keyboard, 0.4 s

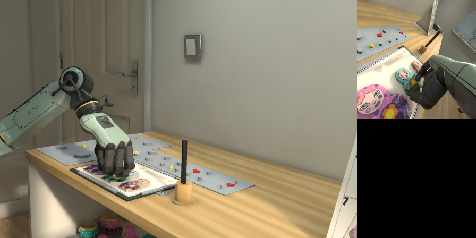R -153 325 948, 0 100 0, 75 0 -66, 2, tips 22 40 129, 25 69 131, 8 53 78, -13 51 70. Camera 1140, 0 18 98, 100 -3 0

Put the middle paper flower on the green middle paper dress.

> f1 e2 x2
